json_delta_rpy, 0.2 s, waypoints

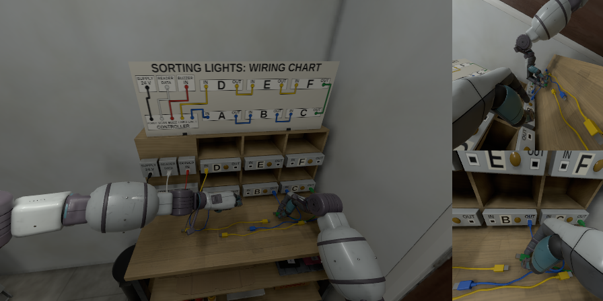R 717 -265 44, 6 44 -90, 97 -24 -5, 2, tips 21 42 154, 24 73 156, 9 55 80. L 683 -33 128, 54 -38 -75, 2 90 -44, 11, tips 22 -36 153, 24 -80 155, 9 -55 93. Base. Head 0 29. Camera 157 0 695, 88 0 -48, 0 -100 0

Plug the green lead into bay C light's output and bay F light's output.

{"right": {"position": {"x": -13.6, "y": -2.9, "z": 4.0}, "rotation": {"roll": 0.0, "pitch": 0.5, "yaw": 3.0}, "grip": 0.00, "thumb": {"thumb_x": 1.2, "thumb_y": 9.3, "thumb_z": -2.3}, "index": {"index_x": 1.2, "index_y": -9.4, "index_z": -2.5}, "middle": {"middle_x": 0.0, "middle_y": 0.0, "middle_z": 0.2}}, "left": {"position": {"x": 0.1, "y": 0.2, "z": -0.5}, "thumb": {"thumb_x": 0.0, "thumb_y": 0.4, "thumb_z": -0.1}, "index": {"index_x": -0.1, "index_y": 0.1, "index_z": 0.0}, "middle": {"middle_x": 0.0, "middle_y": 0.0, "middle_z": 0.1}}}
